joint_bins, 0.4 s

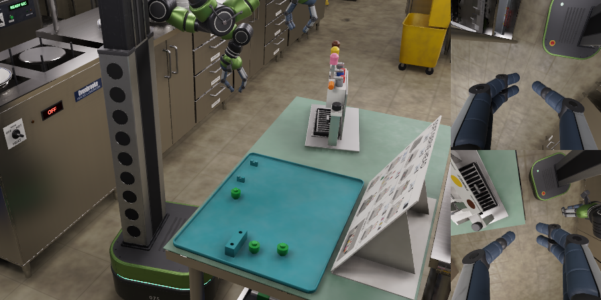R joints -45 32 93 -31 -105 -135, 499 143 1216, -11 -2 -99, -96 25 10, 34, tips 0 -26 146, 12 25 147, -12 25 146. L joints 1 -27 109 0 -110 1, 249 230 910, 20 1 -98, -98 -4 -20, 20, tips 0 19 145, 12 -18 147, -12 -18 147. Torso joints 841. Base. Camera 680 -1669 1772, -21 83 -51, 97 24 0

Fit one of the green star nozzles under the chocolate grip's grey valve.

125 130 124 126 128 130 69 128 128 128 128 128 128 128 128 128 134 127 128 126 129 121 42 128 128 128 128 128 128 128 128 128 128 128 127 128
